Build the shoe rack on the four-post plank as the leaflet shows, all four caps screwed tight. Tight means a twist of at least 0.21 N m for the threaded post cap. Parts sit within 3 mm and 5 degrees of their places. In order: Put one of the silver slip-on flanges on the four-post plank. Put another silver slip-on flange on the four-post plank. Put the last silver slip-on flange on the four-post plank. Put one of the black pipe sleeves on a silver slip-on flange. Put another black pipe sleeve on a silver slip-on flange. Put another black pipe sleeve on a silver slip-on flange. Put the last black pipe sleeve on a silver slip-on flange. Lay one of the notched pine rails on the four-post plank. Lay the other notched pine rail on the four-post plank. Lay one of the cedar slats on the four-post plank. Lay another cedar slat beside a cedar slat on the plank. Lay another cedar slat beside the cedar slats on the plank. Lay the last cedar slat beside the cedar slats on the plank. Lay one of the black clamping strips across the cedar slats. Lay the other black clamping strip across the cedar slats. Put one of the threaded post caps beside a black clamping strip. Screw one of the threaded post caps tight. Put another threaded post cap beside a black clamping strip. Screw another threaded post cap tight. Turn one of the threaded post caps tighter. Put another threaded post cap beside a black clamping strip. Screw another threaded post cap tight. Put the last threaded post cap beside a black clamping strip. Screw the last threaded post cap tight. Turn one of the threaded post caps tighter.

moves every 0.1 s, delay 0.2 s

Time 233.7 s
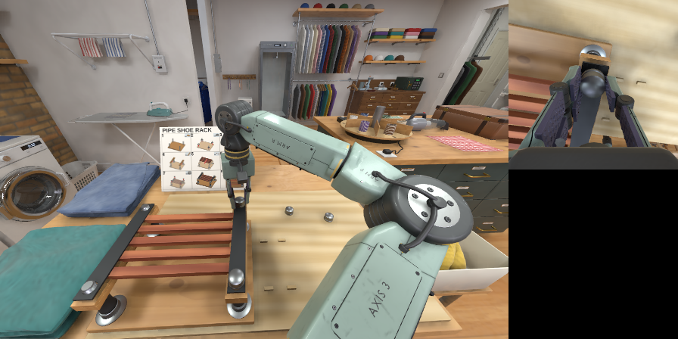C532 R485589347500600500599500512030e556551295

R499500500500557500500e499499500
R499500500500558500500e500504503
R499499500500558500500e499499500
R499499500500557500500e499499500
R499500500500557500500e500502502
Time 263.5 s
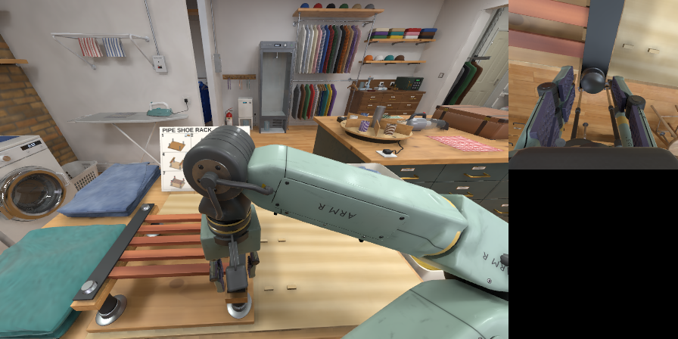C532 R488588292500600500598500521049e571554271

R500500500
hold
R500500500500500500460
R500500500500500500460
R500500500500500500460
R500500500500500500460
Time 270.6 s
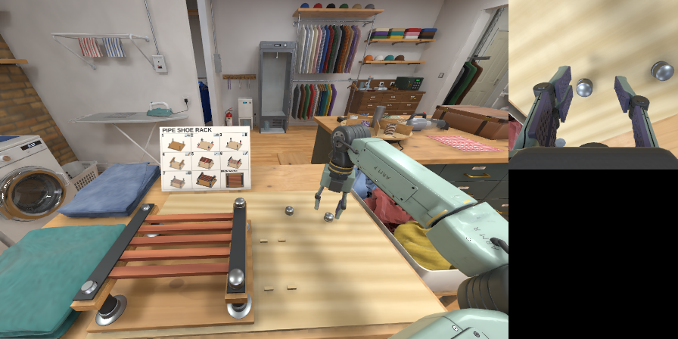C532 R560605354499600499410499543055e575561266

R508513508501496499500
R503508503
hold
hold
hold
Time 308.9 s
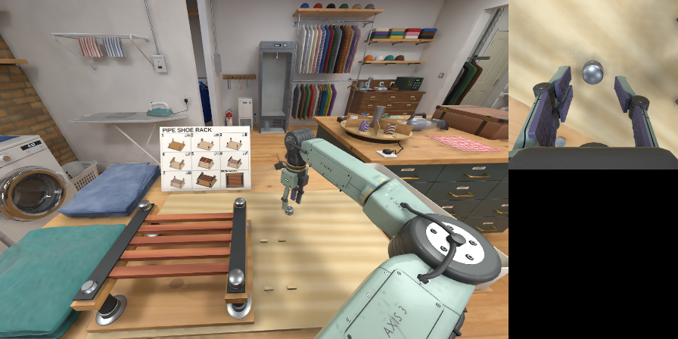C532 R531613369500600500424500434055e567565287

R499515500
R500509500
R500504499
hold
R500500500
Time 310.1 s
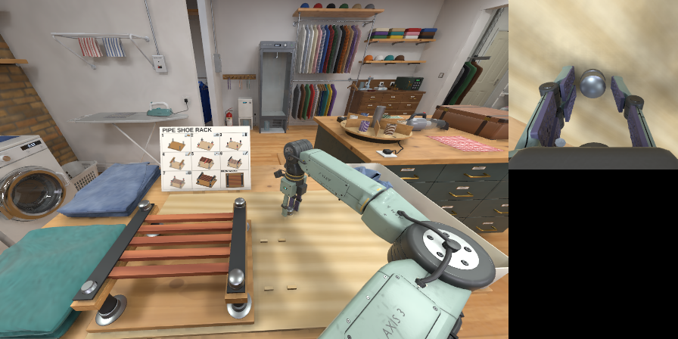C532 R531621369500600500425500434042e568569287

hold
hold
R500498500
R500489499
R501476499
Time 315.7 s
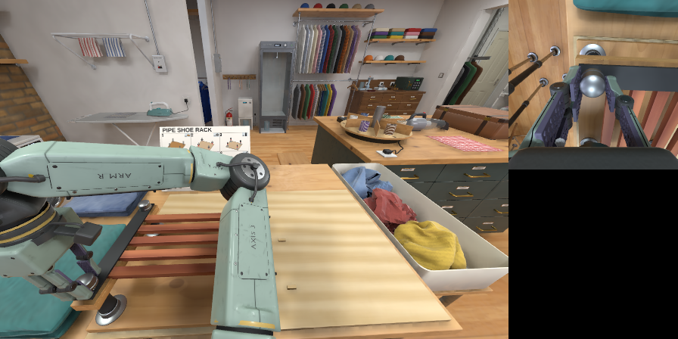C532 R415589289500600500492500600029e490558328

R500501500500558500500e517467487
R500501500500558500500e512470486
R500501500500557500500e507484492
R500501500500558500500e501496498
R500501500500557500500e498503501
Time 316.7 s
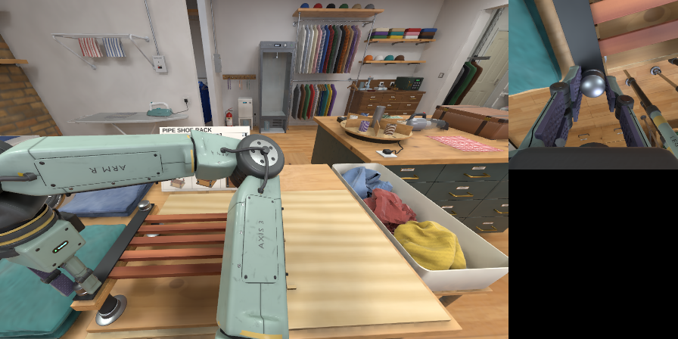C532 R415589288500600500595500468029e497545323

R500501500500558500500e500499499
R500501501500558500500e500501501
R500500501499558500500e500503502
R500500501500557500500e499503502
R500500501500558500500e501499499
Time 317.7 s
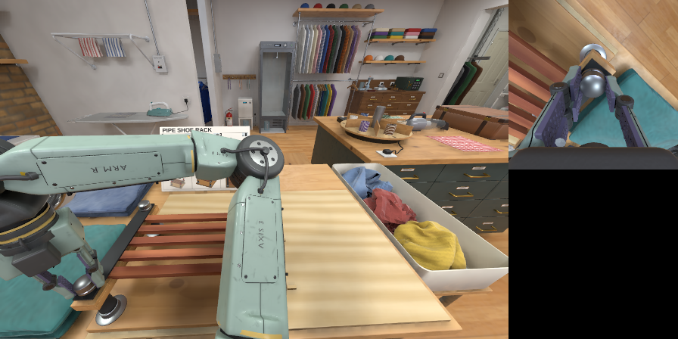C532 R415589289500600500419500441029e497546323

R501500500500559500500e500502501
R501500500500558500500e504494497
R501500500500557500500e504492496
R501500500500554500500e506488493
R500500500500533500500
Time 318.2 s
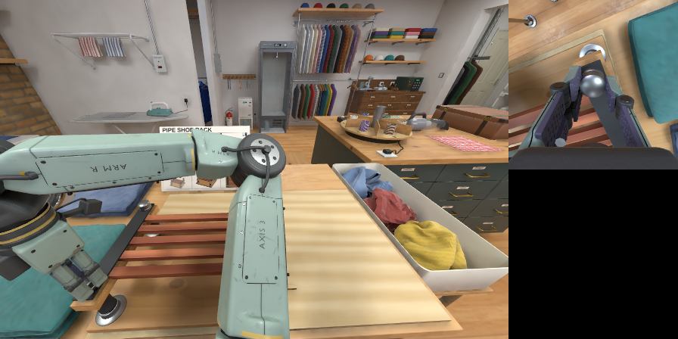C532 R415589289500600500410500544029e497545322

R500500500500511500500
hold
hold
R500500500500500500515
R500500500500500500511
hold
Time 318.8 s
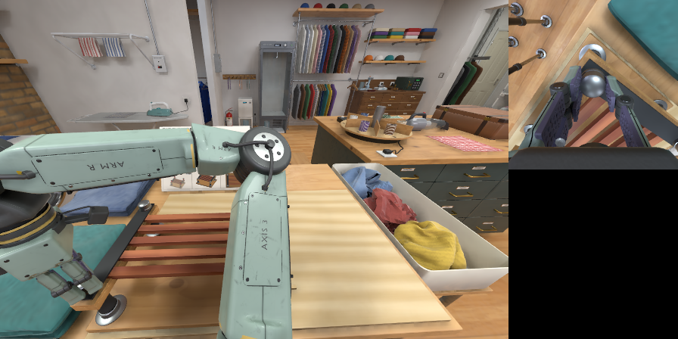C532 R415589289500600500435500576029e499541320

hold
hold
hold
R500500500500487500500
R500500500500464500500
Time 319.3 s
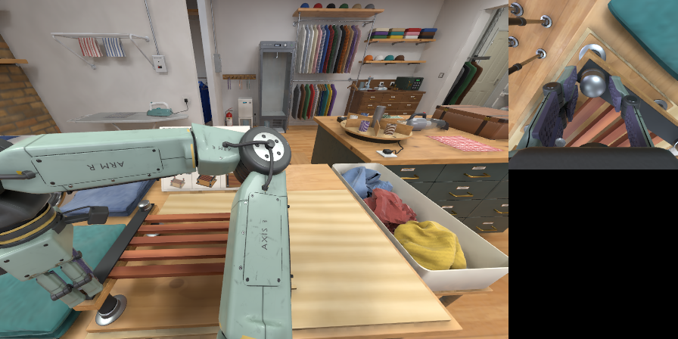C532 R415589289500600500435500576041e499541320

R500500500500449500500e487530516
R500500500500444500500
R500500500500444500500e489522510
R500500500500443500500e493512505
R499500499500443500500e497503501
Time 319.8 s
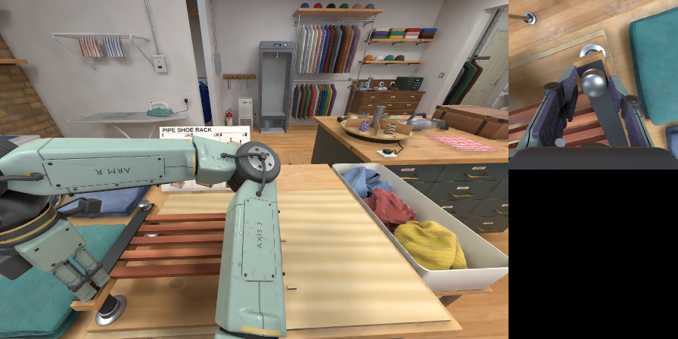C532 R415589289499600500402500519041e495552326

R500501500500444500500e500498499
R500500500501442500500e499500500
R500500500500442500500e499500500
R500500500500442500500e501498499
R500500500500443500500e502495498
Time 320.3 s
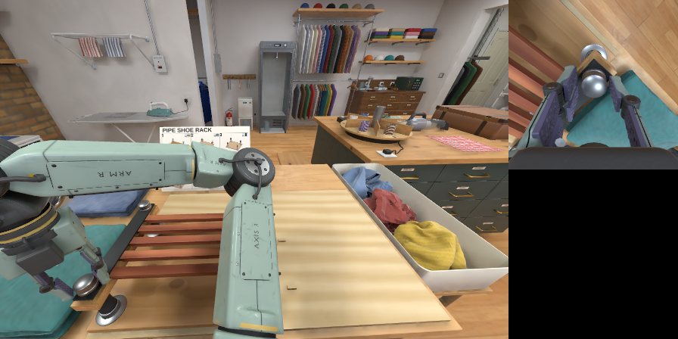C532 R415589289500600500437500423041e493555327

R500500499500443500500e499500500
R500500499500443500500e498502501
R500500500500443500500e500499500
R500500500500444500500e500500500
R500500500500443500500e498503501
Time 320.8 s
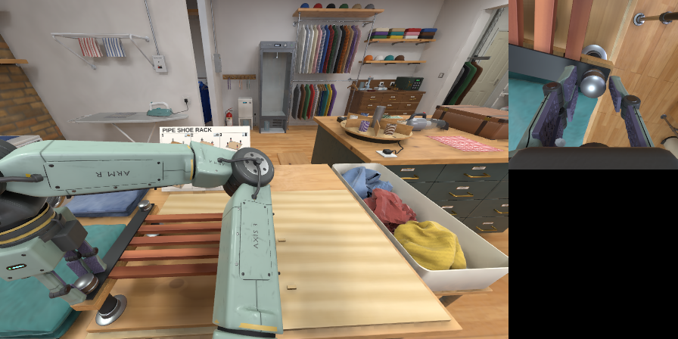C532 R415589289500600500540500408041e492554327

R500500500500442500500e500500500
R500500500500443500500e501498499
R500500500500444500500e499502501
R500500500500443500500e499501500
R499500500500443500500e502495498
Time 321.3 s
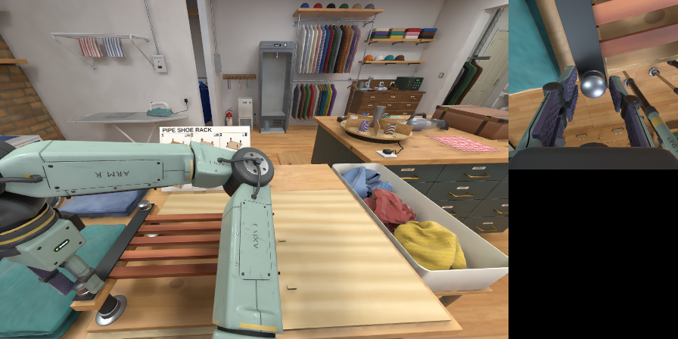C532 R415589289500600500600500491041e492554327

R500500500500443500500e502496498
R501500500500443500500e500502501
R500501501500443500500e500502501
R499500501500443500500e496508503
R500500500500455500500e496508503
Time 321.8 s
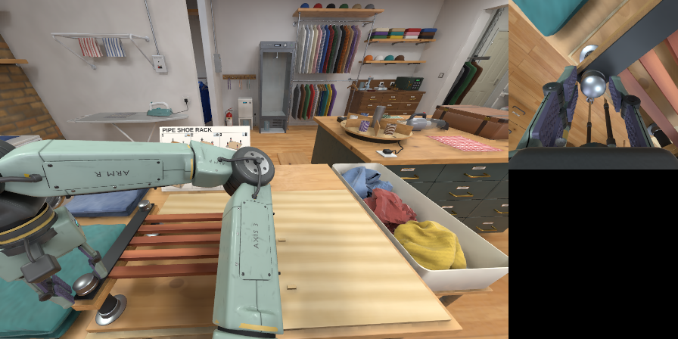C532 R415589289500600500555500584041e493554327

R500500500500478500500
hold
hold
R500500500500500500460
hold
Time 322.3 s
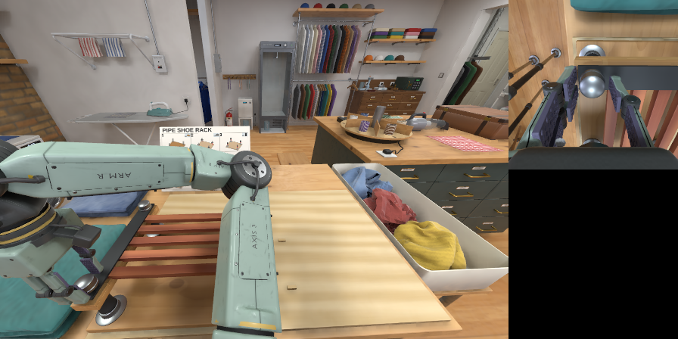C532 R415589289500600500496500600041e491557328

hold
hold
hold
hold
R500500500500504500500
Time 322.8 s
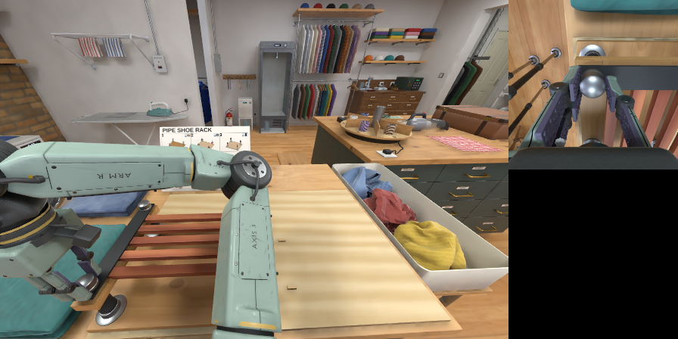C532 R415589289500600500496500600030e491557328

R500500500500524500500
R500500500500546500500e514473489
R500500500500556500500
R500500500500557500500e509482491
R500500500500557500500e503493496
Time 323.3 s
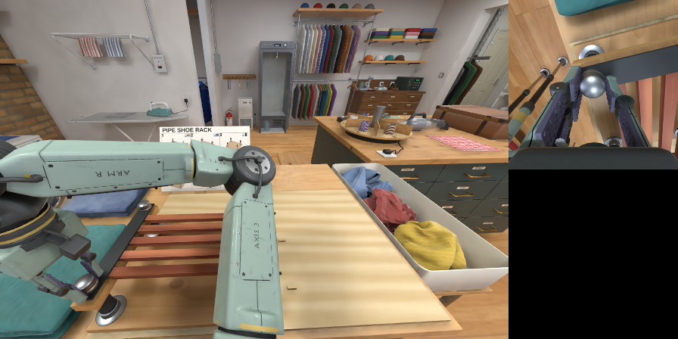C532 R415589289500600500531500595030e494551326

R500500500500557500500e500498499
R500500499500558500500e500499500
R500500499500557500500e499501501
R500500500500557500500e498499499
R500500500500557500500e500499499
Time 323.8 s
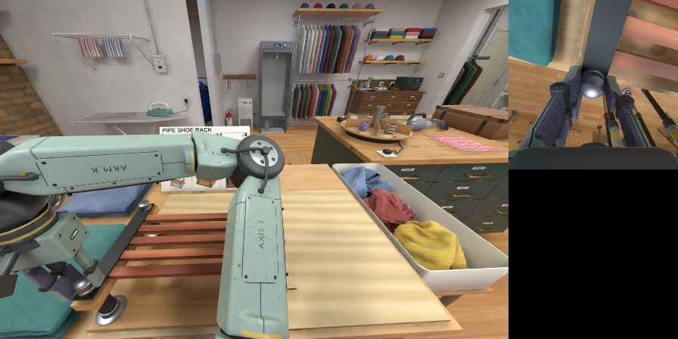C532 R415589289500600500599500517030e497546323

R500500500500558500500e500499499
R500500500500556500500e499500500
R499500499500557500500e497503502
R499500499500557500500e498500500
R499500499500558500500e500499499
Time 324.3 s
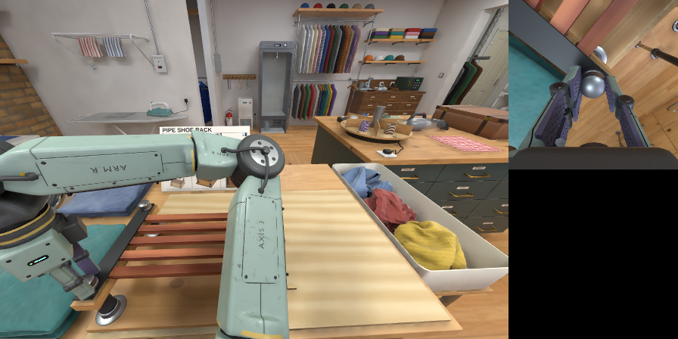C532 R415589289500600500562500421030e497546323

R499500500500558500500e499501500
R500500500500558500500e499502501
R500500500500557500500e501499500
R500500500500558500500e501498499
R500500500500558500500e500500500
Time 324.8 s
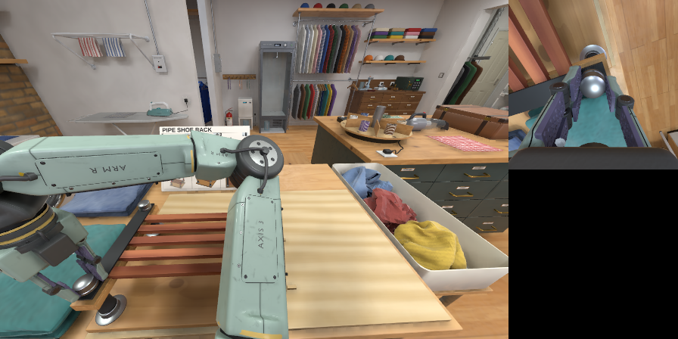C532 R415589288500600500460500408030e496546323

R500500500500557500500e500502501
R500500500500557500500e499503502
R500500500500557500500e501499500
R500500499500557500500e501498499
R500500499500557500500
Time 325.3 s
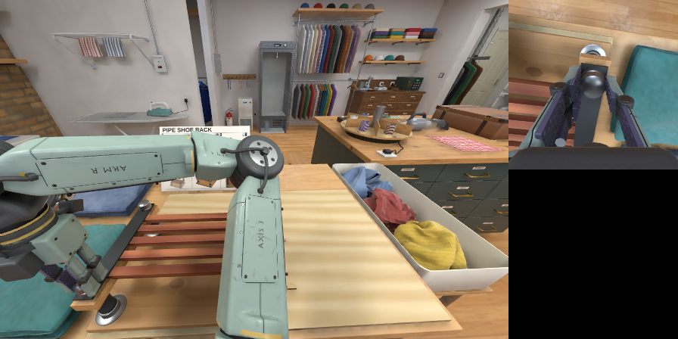C532 R415589289500600500400500493030e496546323

R500500500500553500500e510478487
R500500500500534500500
hold
R500500499
hold
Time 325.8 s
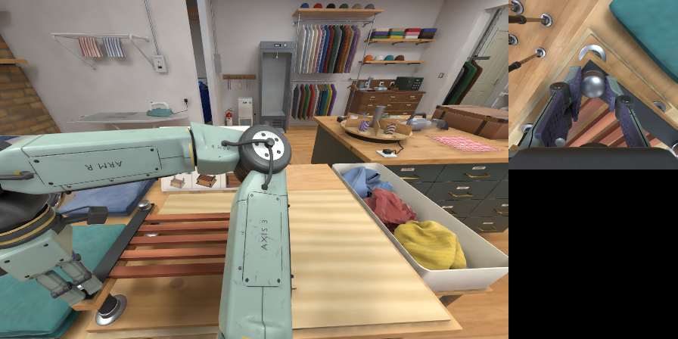C532 R415589289500600500435500576030e499539319

R500500499500500500515
R500500499500500501511
hold
R500500501500500500500
R500500501500496500500
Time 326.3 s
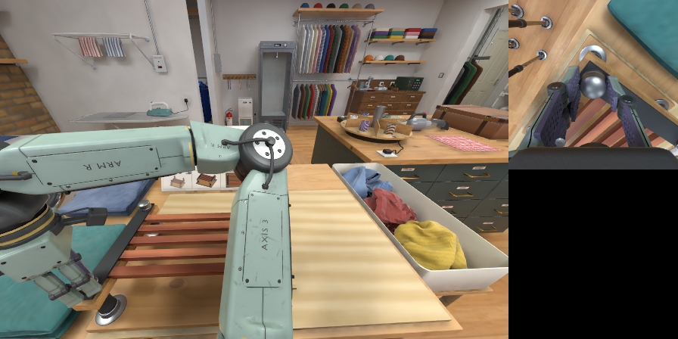C532 R415589288499600500436499577037e500539319

R500500500500476500500
R500500500500454500500
R499501500500444500500e485533518
R500501500500443499500
R500500500500442499500e487522510
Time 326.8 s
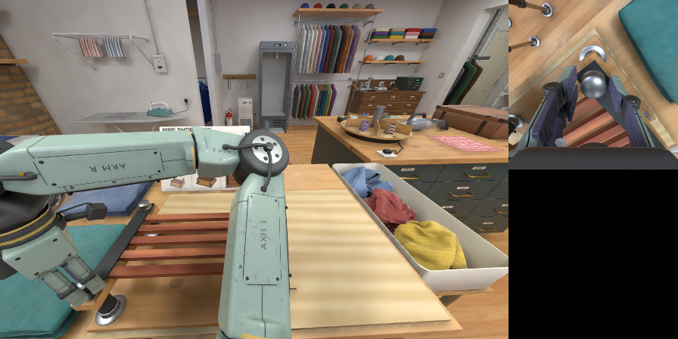C532 R415589289499600500413499550041e498544322

R500500500500442500500e493513505
R500500500500444500500e499502501
R501500501501444500500e501499500
R501500500501443500500e502497499
R500500500500443500500e500500500
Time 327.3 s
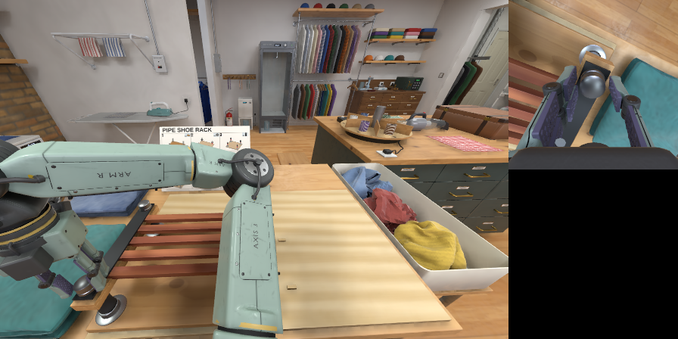C532 R415590289500600499415500447041e492555327

R500500500500443500500e501499500
R500500500500443500500e501498499
R500500500500442500500e499501500
R500500500500443500500e499502501
R500500500500443500500e500499500
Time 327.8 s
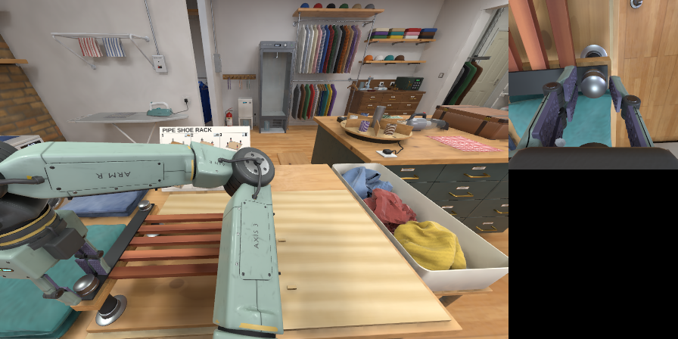C532 R415590289500600500507500400041e493554327

R500500500500443500500e500500500
R500500500500443500500e499503501
R500500500500442500500e500500500
R500499500500442500500e502495498
R500499500500443500500e501497499
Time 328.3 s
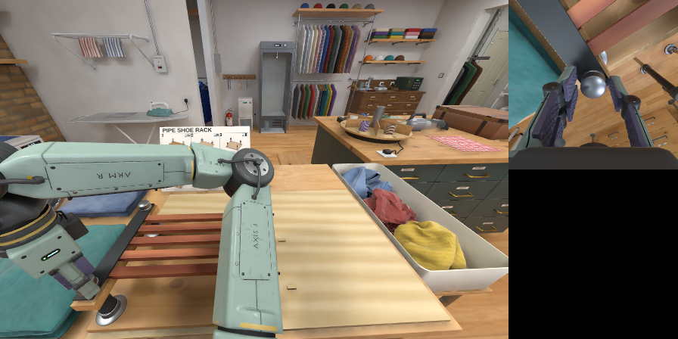C532 R415590289500600500591500459041e492555327

R500500500500442500500e499501500
R500500500500443500500e500499499
R500500500500443500500e501500500
R500500500500443500500e498503501
R500500500501442500500e499500500
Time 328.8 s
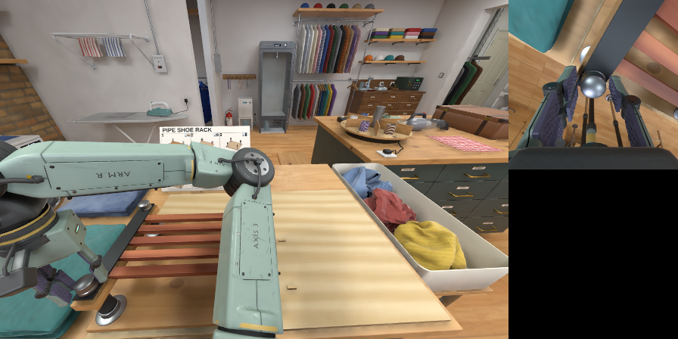C532 R415589289500600500578500562041e493554327

R500500500501447500500e496506502
R500500500500467500500
hold
hold
hold
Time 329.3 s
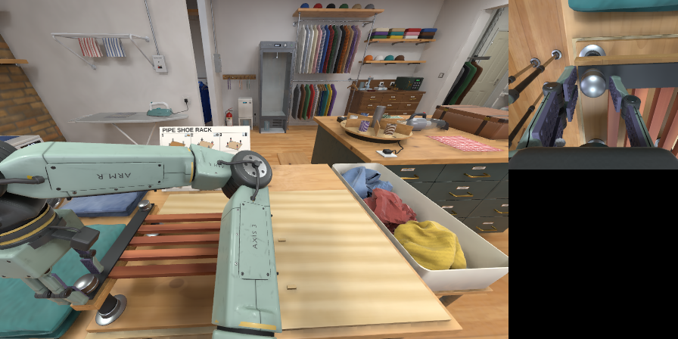C532 R415589289500600500497500600041e491557328

R500500500500500500460
R500500500
hold
hold
hold
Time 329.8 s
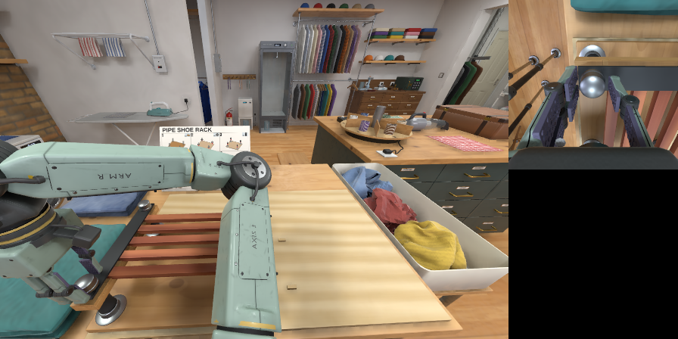C532 R415589289500600500496500600036e491557328

hold
R500500499500504500500
R500500499500524500500
R501500499500545500500e513474490
R501501499500556500500
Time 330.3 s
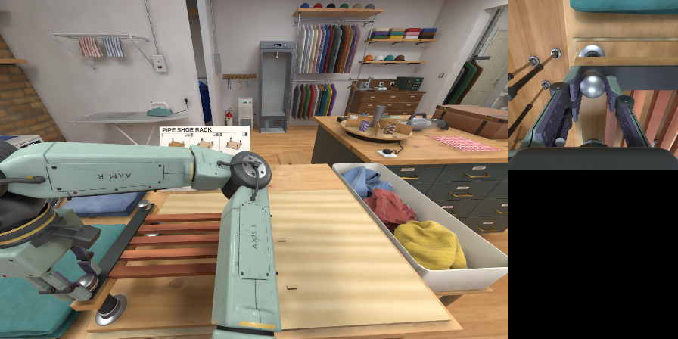C532 R415589289500600500498500600030e491557328

R501501499500557500500e510478490
R500501499500558500500e503492496
R500501499500557500500e501497498
R500501499500558500500e500499499
R499501499499557500500e499500500
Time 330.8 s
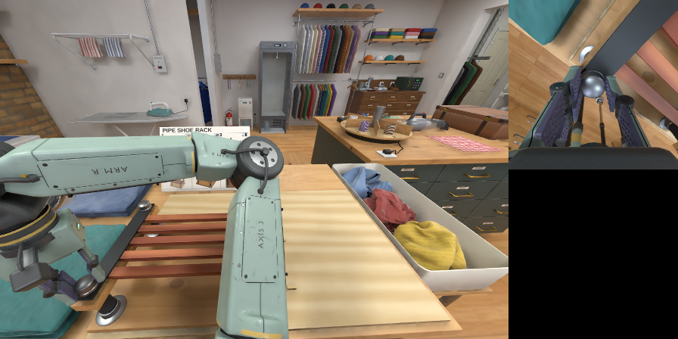C532 R415590289500600501582500558030e496546323

R500501499499557500500e499502501
R500501499500558500500e500500500
R499501499500557500500e500500500
R499501500500557500500e500501501
R499501500500558500500e499502501
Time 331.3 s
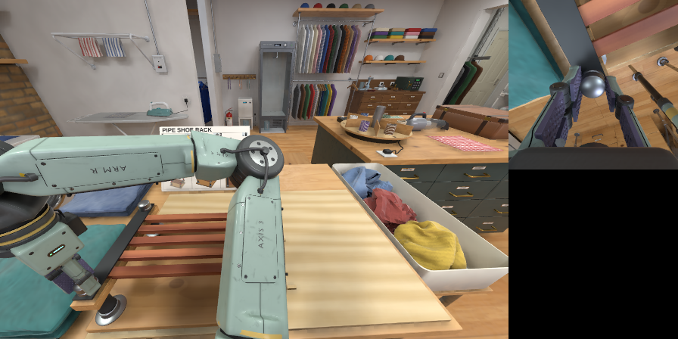C532 R415589289500600500589500455030e497546323

R499500500500557500500e501499500
R499500500500558500500e500500500
R499501500500557500500e498504502
R499501500500557500500e499502501
R499501500500558500500e502497499
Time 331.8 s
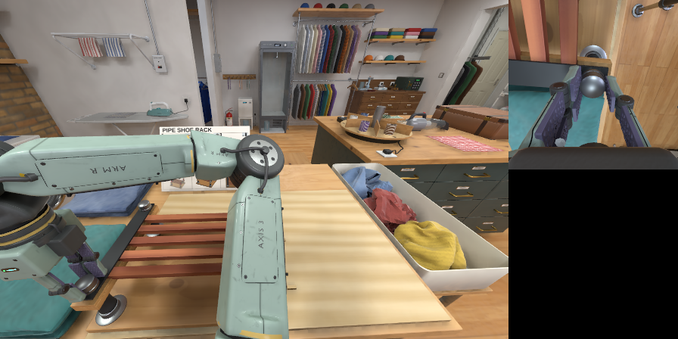C532 R415590288500600500502500400030e497546323

R500501500500557500500e501499499
R500501500500557500500e500504502
R500501500500557500500e500502501
R500501500500557500500e502496498
R500501500500557500500e502498499
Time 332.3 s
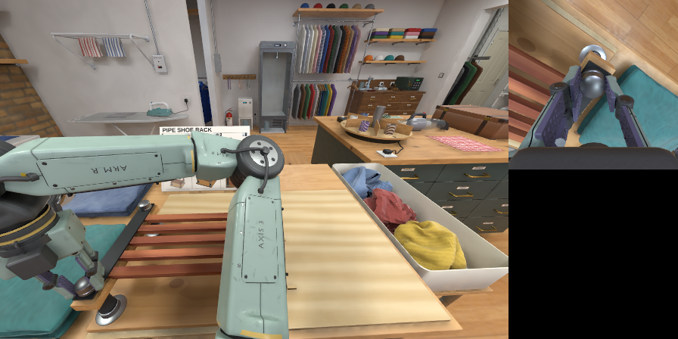C532 R415590288500600500413500451030e497546323

R500501500500556500500e500500500
R500500500500558500500e503494497
R500500500500554500500
R500500500500534500500
R500500500500512500500
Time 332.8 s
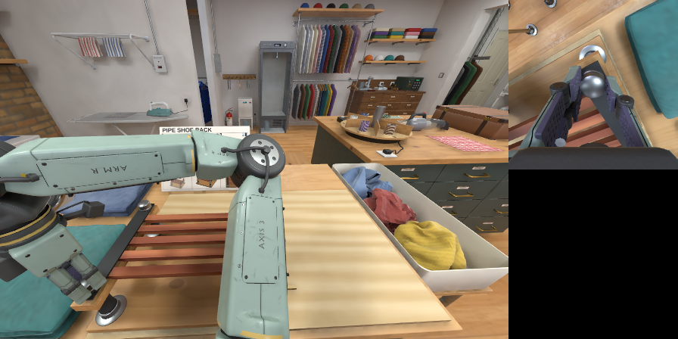C532 R415590289500600500416500554030e498544322

hold
hold
R500500499500500500515
R500500499500500500511
hold
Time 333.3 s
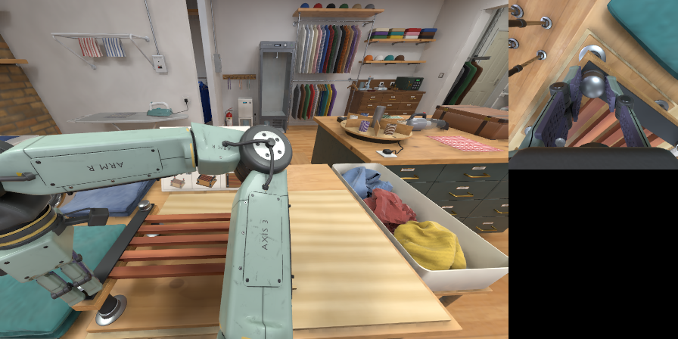C532 R415590289500600500436500577030e499540320

hold
R500500501500496500500e498506503
R500500501500475500500e494517510
R500500500500454500500
R500500500500445500500e486531516
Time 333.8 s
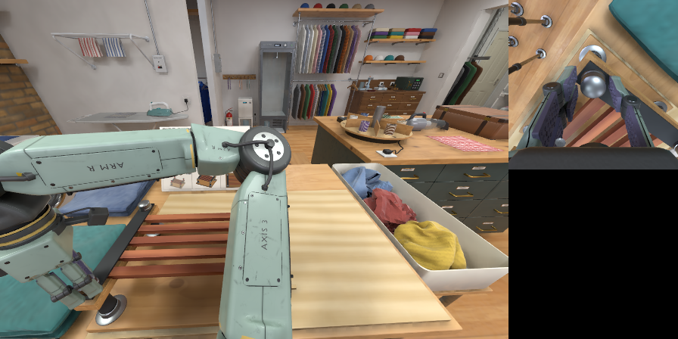C532 R415590289500600500430500571041e499541320

R500501500500443500500
R500501500500442500500e490519508
R500500500501443500500e495507503
R500500500501443500500e499500500
R500500500500443500500e501498499
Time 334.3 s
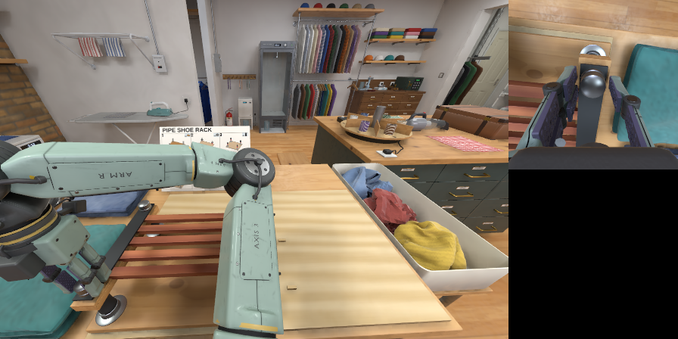C532 R415590289500600499403499475041e493555327

R500500501500442500500e502496498
R500500500500443500500e500500500
R500500500500442500500e498503501
R500500500500442500500e500500500
R501500500500442500500e501499500
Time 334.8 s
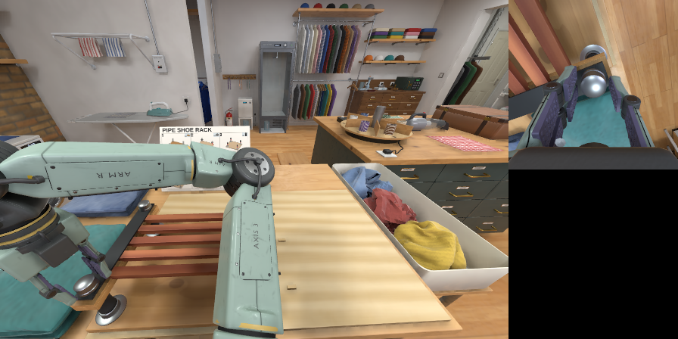C532 R415590289500600500477500403041e493554327

R501500499500443500500e499502501
R500500500500442500500e499500500
R499501500500443500500e502495498
R500500500500442500500e502497499
R500500500500442500500e499502501
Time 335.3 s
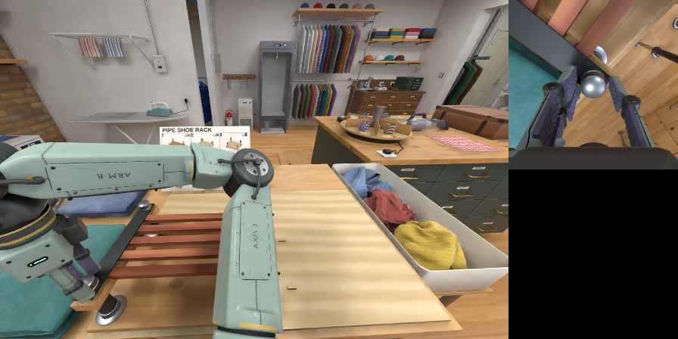C532 R415590289500600500575500434041e492555327

R500500500500441500500e500500500
R500501500500442500500e501498499
R500500500500443500500e499502501
R500500500500442500500e499502501
R500500500500442500500e501499500
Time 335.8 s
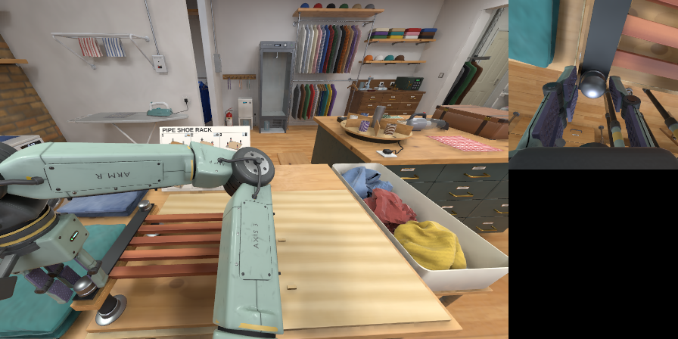C532 R415590289500600500593500537041e493554327

R500500500500443500500e500501500
R500499500500443500500e499503501
R500500501500446500500
R500500500500465500500e494511504
hold
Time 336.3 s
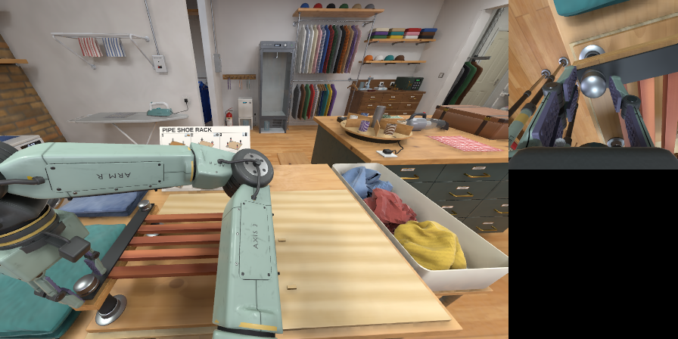C532 R415590289500600500512500599041e492555327

hold
R500500500
R500500500500500500460
R500500500
hold
hold
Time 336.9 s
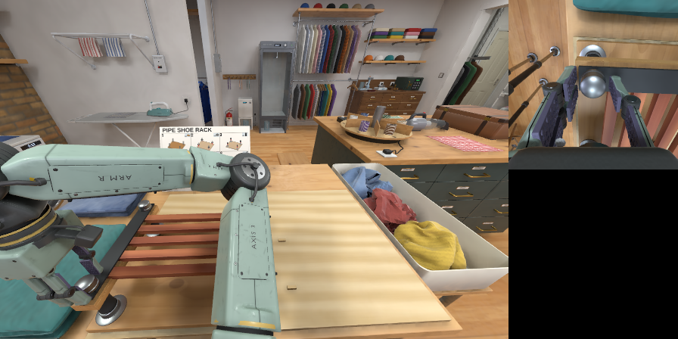C532 R415590289500600500492500600041e491558328

hold
hold
hold
hold
R500500500500504500500
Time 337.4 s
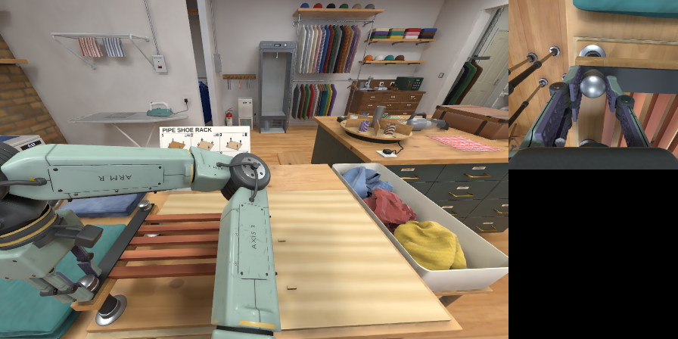C532 R415590289500600500492500600030e491558328

R500500500500524500500
R500500500500546500500
R500500500500555500500
R501500500500558500500
R500500500500556500500e508482491
